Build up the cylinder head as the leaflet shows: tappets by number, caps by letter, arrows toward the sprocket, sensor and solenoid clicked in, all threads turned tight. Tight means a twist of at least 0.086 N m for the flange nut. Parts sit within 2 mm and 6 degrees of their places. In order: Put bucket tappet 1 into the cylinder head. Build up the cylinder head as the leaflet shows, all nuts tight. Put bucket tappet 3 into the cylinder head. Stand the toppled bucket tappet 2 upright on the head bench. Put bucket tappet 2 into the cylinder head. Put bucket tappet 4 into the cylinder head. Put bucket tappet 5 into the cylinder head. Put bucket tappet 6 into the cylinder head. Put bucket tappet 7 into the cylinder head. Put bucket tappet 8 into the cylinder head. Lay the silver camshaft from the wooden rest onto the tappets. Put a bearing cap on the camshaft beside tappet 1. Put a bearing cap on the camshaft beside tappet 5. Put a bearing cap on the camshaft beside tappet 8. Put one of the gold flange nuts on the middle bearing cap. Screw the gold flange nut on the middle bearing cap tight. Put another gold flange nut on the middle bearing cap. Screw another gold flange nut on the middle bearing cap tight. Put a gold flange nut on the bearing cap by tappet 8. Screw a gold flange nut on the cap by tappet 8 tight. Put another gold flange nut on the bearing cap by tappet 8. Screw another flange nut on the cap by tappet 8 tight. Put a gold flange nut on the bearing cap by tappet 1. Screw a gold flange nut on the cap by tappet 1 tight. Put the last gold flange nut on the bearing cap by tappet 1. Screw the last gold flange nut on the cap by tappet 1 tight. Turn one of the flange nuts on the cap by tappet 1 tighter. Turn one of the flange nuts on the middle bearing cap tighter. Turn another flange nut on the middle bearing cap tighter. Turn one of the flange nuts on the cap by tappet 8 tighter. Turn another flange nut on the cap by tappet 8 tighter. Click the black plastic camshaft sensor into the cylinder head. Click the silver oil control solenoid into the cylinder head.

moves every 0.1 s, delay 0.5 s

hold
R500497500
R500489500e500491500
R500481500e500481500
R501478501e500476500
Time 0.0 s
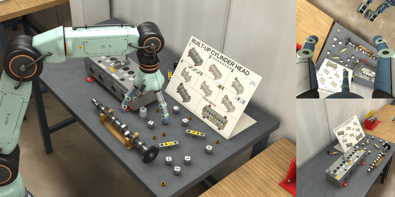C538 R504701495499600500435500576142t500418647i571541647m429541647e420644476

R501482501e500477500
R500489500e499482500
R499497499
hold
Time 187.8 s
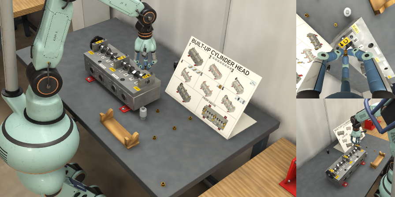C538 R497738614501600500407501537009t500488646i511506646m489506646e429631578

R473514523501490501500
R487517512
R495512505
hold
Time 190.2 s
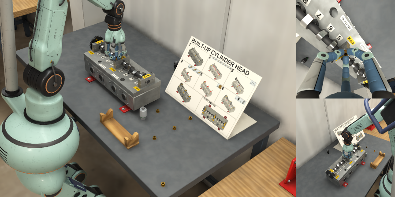C538 R468745638500600500428500569008t500488646i511506646m490506646e425631583

R500500501500559500500
R499500501500558500500
R500500500501557500500
R500500500501559500500
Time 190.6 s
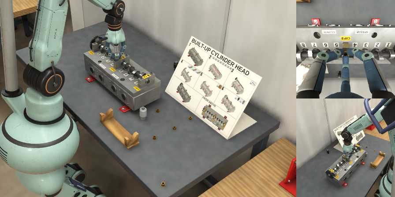C538 R468745638500600500507500600008t500488646i511506646m490506646e425631583

R500499501500558500500
R500500501500558501500
R500500500501558500500
R500499500501558500500
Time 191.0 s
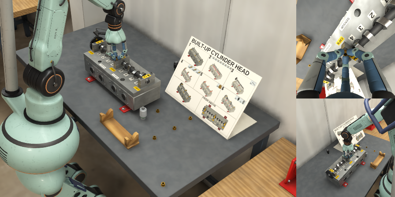C538 R468745638500600500588500547008t500488646i511506646m490506646e425631583

R500500501500559500500
R500500501500558501500
R500500501500559500500t500507497i493497497m508495496
R500500500500558500500t500502499i498499499m503498499
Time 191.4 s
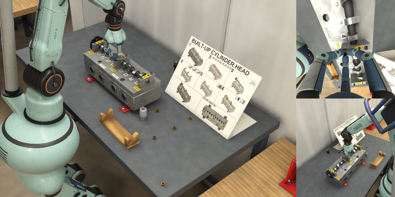C538 R468745638500600500592500462008t500488646i510506646m489506647e425631583

R500500500501550500500t500498500i501500500m499500500
R500500500500510500500t500496500i503501500m497501500
R500500500500467500500
R500500501500448500500
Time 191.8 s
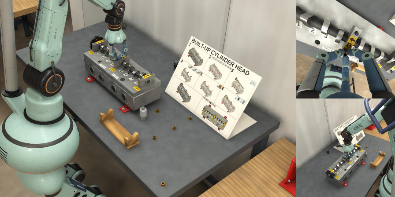C538 R468746638499600500538500407008t500488646i510506646m489506647e425631583

R500500500500444499500m499501500
R500500500500444499500
R500500500500444500500
R500500500499444500500m499501500
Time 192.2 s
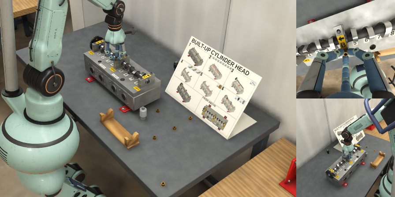C538 R467745638500600500500500400013t500485646i513507646m488507647e425631583

R500500500500445500500t500499500
R500500500500446500500i501501500
R500500500500444499500
R500500500500445500500
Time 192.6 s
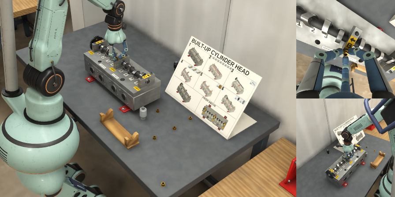C538 R467745639500600500575500434016t500484646i514508646m486508647e425631583

R500500500500445500500
R500500500500444500500
R500500500499445499500
R500500500499444499500
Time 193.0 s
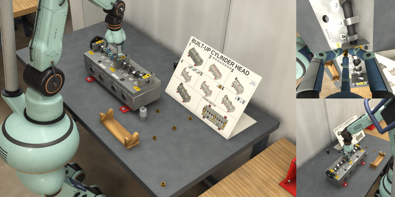C538 R467745639500600500599500512017t500483646i514508646m485509647e425631583

R500500500500444500500
R500500500500445500500
R500500500500444500500
R500500500500445500500
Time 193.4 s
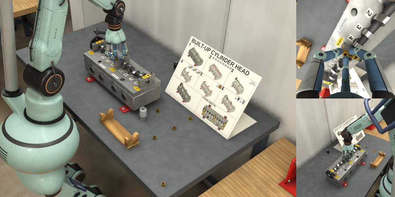C538 R467745639500600500558500582018t500483646i515508647m485509647e425631583

R500500500500445499500
R500500500500444499500
R500500500500445499500
R500500500499445500500
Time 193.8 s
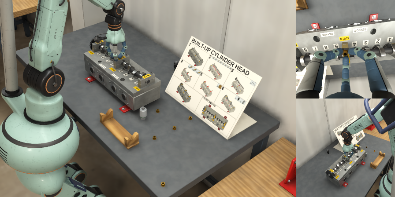C538 R467745639500600500476500597018t500483646i515508647m485509647e425631583

R500500500499446500500t500504500i496498500m505497499
R500500500500445499500
R500500500500449499500t500504500i496498500m505497500
R500500500500468500500t500504500i500500499m504498500
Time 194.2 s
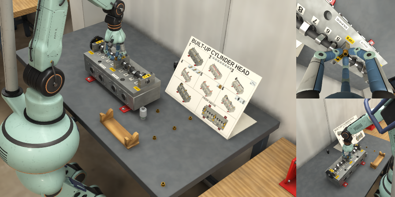C538 R467745639500600500412500547018t500483646i515508647m485509647e424631582

R500500500500489500500t500502499i497498498m503499498
Rt500505498i493495496m506497496
R500500500500500500500t500505497i491494496m507496495
Ri492495496
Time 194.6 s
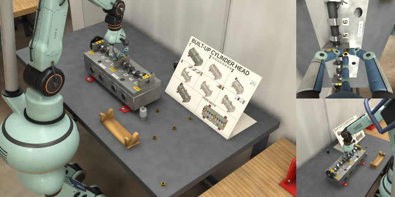C538 R467745639500600500406500467012t500486646i513508647m489507647e425631583

hold
R500500500500504500500
R500500500500523500500m508496496
R500500500500544500500t500505497
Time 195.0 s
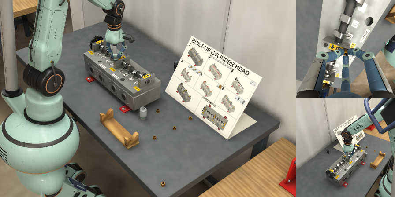C538 R467745639500600500414500449009t500488646i511507646m490506646e425631583

R500500500501553500500t500506497i492495496
R500500500501555501500t500507497i490495495m509495495
R500500500500556501500t500507496m509494494
R500500500500554501500
R500500500500554500500
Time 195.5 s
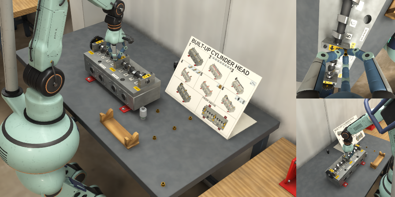C538 R467746639500600500404500473009t500487646i511506646m490506646e425631583

R500499500500555500500m509495495
R500499500500556500500
R500500500500556501500
R499500500500555501500
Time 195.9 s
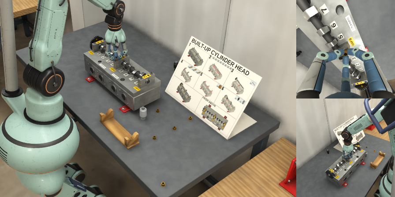C538 R467746639500600500415500553008t500487646i511506646m490506646e425631583

R499499500500555500500
R499499500500555500500
R500500500501556500500
R500500500501555500500
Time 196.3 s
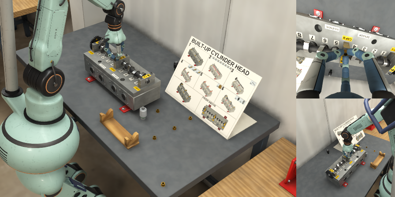C538 R468746639500600500483500599008t500487646i511506646m490506646e425631583

R499499501500556500500
R500499501500555501500
R500500501501555501500
R500500500500555500500
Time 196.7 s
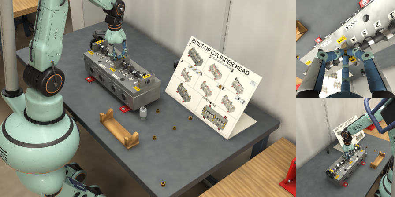C538 R468746638500600499562500578008t500487646i511506646m490506646e425631583

R500499501500556500500m511494494
R500500501500556500500
R500500501501556500500
R500500501501556500500
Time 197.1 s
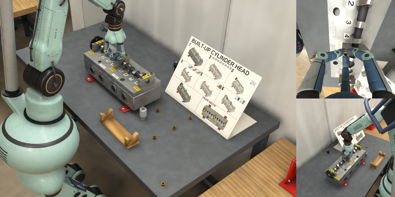C538 R468746638499600500600501496008t500487645i510506646m489506646e425631583

R500499501500556500500t500505498i493497497m508495496
R500499501500555500500t500502500i498499499m503498499
R500500501500547500500t500499500i501500500m499500500
R500500500500508500500t500497500i502501500m498501500
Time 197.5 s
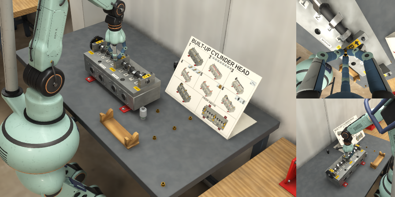C538 R467746638500600500571500430008t500488645i510506646m489506646e425631583

R500500500500467500500
R500500500500448500500
R500500500500444500500t500501500
R500500500500445500500
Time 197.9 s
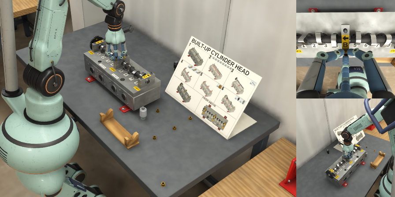C538 R467746638500600500496500400010t500488646i511507647m489507647e425631583

R500500500500444500500t500501500i500499499m500500499
R500500500500446500500
R500500500500445499500
R500500500500445499500
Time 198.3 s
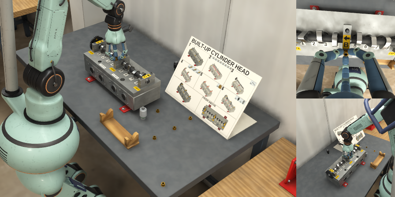C538 R467746639500600500541500409014t500485646i513508647m487507647e425631583

R500500500500446500500
R501500500499445500500m501500500
R501500500499445500500
R500500500500446500500
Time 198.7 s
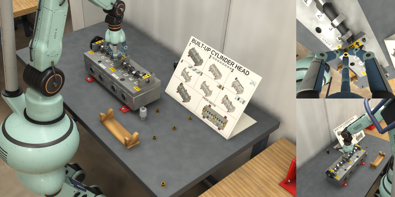C538 R467746639500600500596500470013t500486646i513507646m487507646e425631583

R500500500500445500500
R500500500500445499500
R500501500500444499500
R500500500500445500500
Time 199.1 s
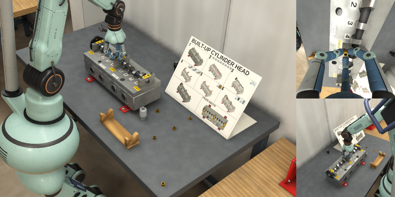C538 R468746639500600500586500551014t500486646i513507646m487508646e425631583

R500500500499445500500
R500500500499445500500
R500500501500445500500
R500500501500445499500
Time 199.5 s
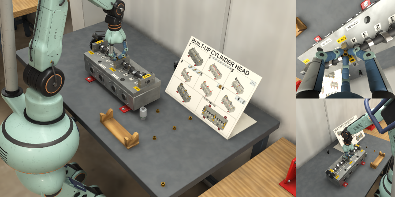C538 R467746638500600500519500598014t500485646i513507646m487508646e425631583

R500500500500445499500t500501499
R500500500500444500500
R500500500500445500500t500498501i497499501m503498501
R500500500500444499500i501501501
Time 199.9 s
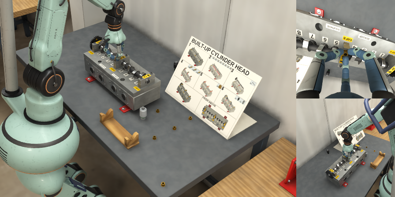C538 R467746638500600500439500579014t500485646i513507646m487508646e425631583

R500500500500448499500m504498500
R500500500500468500500
Rt500503499i495497498m505497497
Rt500507497i490494495m509495495
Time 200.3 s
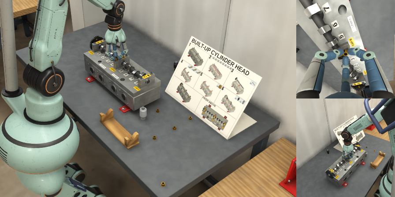C538 R467746639500600500400500508014t500485645i513508646m487508646e425631583

Rt500509496i487492494m512494493
hold
R501500500500505500500t500503499i493496497m508496496
R501500500500525500500
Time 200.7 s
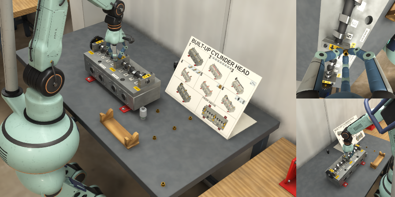C538 R467746639500600500414500450014t500484647i514508647m489506647e425631583

R500500500500546500500t500503498i492496495m509496495
R500500500500554500500t500504498i491495495m510495494
R501500500500556500500t500505497i490495494m511494493
R501500500500556501500t500506497i489495494
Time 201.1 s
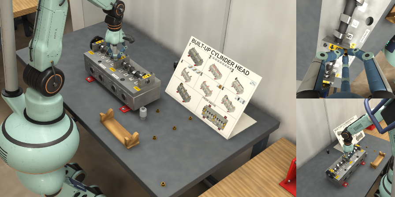C538 R467746639500600500413500451008t500487645i511506646m490505646e425631583

R500500500500556501500m510494494
R500499500500556500500
R500499499500555500500
R500500499500556500500i489496494
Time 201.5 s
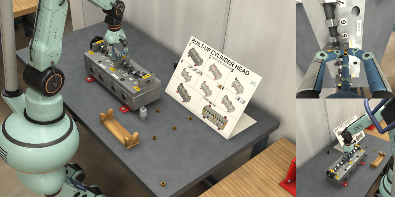C538 R467746639500600500401500515009t500487645i511506646m490505646e425631583

R500500500500555500500
R499499500501555501500
R499499500501554501500
R500500500500555500500
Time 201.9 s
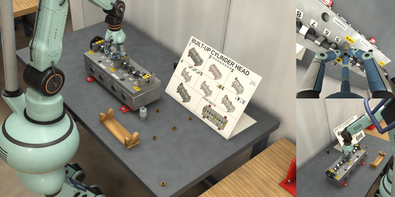C538 R468746639500600500446500584008t500487645i511506646m490505646e425631583

R499500500500555500500
R499499500500555500500
R500499500500554501500
R499500501501555500500
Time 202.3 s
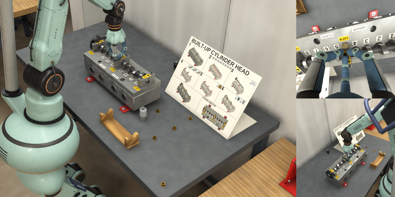C538 R468746638500600500537500593008t500487645i510506646m490505646e425631583

R499500501501556500500
R500499501500555500500
R500499501500555500500
R500500501501555500500t500505498i491495495m512495493
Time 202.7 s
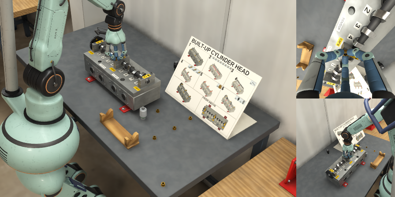C538 R468746638500600499590500544008t500487645i510506646m489505646e425632583

R500500501501555500500
R500499501500555500500
R500499501500555500500t500503499i493496497m508496496
R500500501501556500500t500501499i498499499m502499499
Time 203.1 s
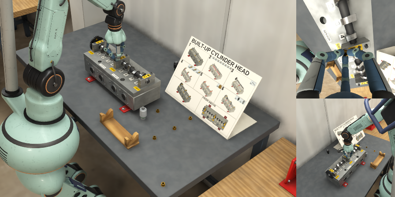C538 R468746638500600499593500462008t500487645i510507645m489505646e425631583

R500500501501546500500t500499500i501501500m499500500
R501499501500505500500t500498500m498500500
R501500500500464500500t500498500
R500500500500448500500t500499500
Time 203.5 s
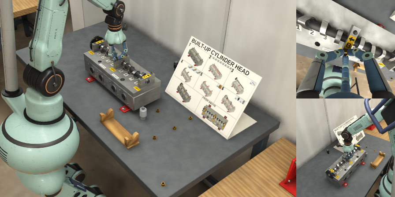C538 R467746638500600500534500406008t500487645i511506646m490506646e425631583

R500500500500445500500t500501500
R500500500500445499500t500501500i500500499
R500500500500444499500
R500500500499445500500
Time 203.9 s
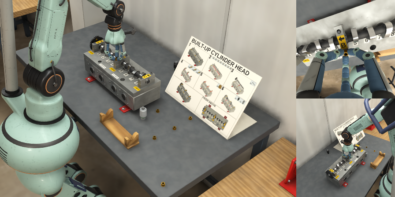C538 R468746639500600500503500400012t500486645i512508646m487507647e425631583

R500500500499445500500
R500500500500444500500
R500500500500445500500
R500500500500445500500m502501499
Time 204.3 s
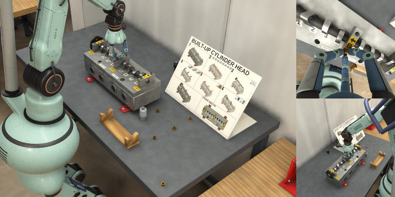C538 R467746638500600500576500435013t500486645i512508646m486506647e425631583

R500500501500444500500
R500500500500444500500
R500500500500445499500
R500500500500444499500
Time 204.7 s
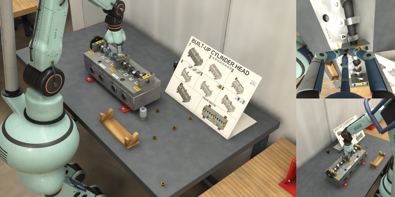C538 R467746638500600500597500523013t500486645i512508645m486506647e425631583

R500500500499445500500
R500500500499446500500m501499500
R500501501500446500500m500499500
R500500500500445500500
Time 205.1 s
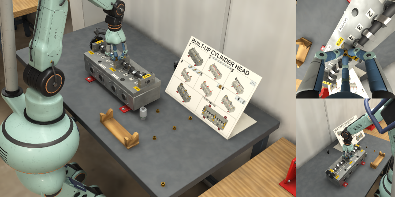C538 R467746638500600500556500583013t500486645i512508645m487507646e425631583

R500500500500444499500
R500500500500444499500t500502499
R500500500500445500500
R500500500500445500500
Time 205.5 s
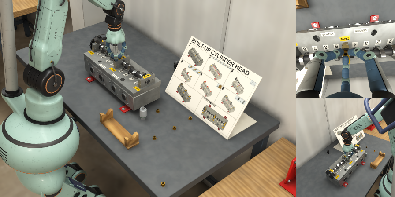C538 R467746638500600500475500597013t500486646i512508645m487507646e425631583

R500500500500444499500t500498501i499498501m504499500
R500500500500445499500t500497501i503500501
R500500500500450500500t500500501i500499500m503500499
R500500500500472500500t500504498i495497497m506497496
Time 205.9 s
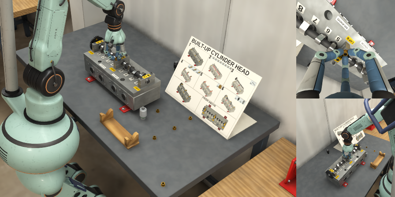C538 R467746638500600500411500546013t500486645i512508645m487506646e425631583

R500500500500491500500t500508497i491495495m509495494
Ri491495495m509495494
Ri493496497m508496496
R500499500500505500500t500503499i495497498m506498497
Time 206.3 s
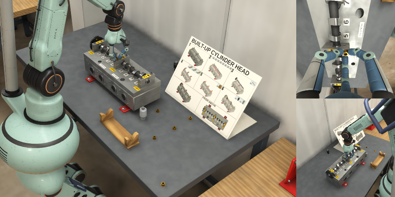C538 R467746639500600500407500464014t500484646i513508646m488506647e425631583

R500499500500526500500
R500500500500546500500
R500500500500554500500t500504498i493497496m507496496
R500500500500555500500t500505498i492497496m508495496
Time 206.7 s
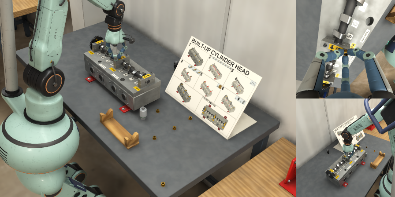C538 R467746639500600500414500450009t500487645i511507645m490505645e425631583

R500500500500556501500t500506497i491497495m509494495
R500500500500555501500
R500500499500555500500m508495495
R500500500500556500500i491497496
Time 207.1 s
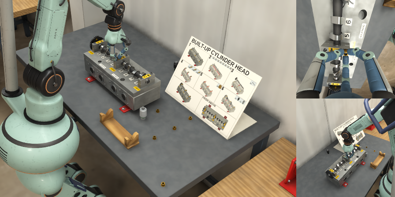C538 R467746639500600500400500494009t500487645i512506645m490506645e425631583

R500500500500555501500
R500499500501556501500
R499499500500556500500
R499500500500555500500
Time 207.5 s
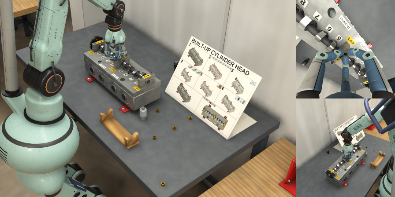C538 R468746639500600500430500571008t500487645i512506645m490505645e425631583

R499500500500556500500
R500500500501556500500
R500500501501556500500
R500499501500555501500
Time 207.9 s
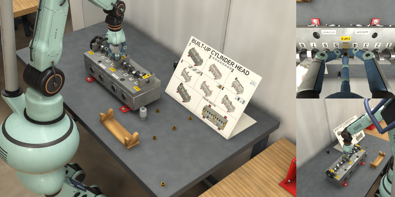C538 R468746638500600500506500600009t500487645i511506645m490505645e425631583

R500500501500554501500
R500500501500556500500
R499499501501556500500
R500500501501556500500
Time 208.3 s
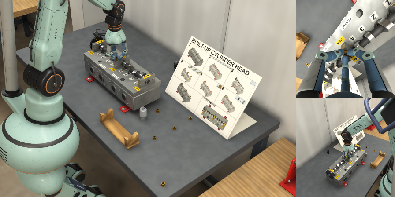C538 R468746638500600500579500561008t500487645i511506645m489505645e425631583

R500500501500555500500
R500500501500554500500
R500500501500556500500
R500499500500555500500t500503498i495497497m507496496
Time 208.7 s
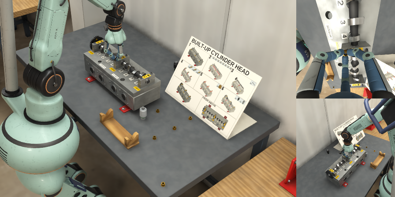C538 R467746638500600500598500482009t500487645i510507645m489505646e425631583

R500500500501555500500t500501499i498499499m502499499
R500500500501545500500t500499500i501501500m499501500
R500499500500505500500t500499500
R500500501499464500500t500499500m499500500
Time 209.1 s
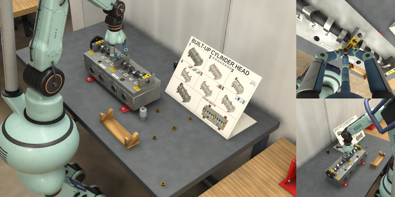C538 R467746638500600500552500415008t500488645i510507645m489506646e425631583

R500500501499447500500
R500500500500444500500
R500500500500446500500
R501500500500444500500
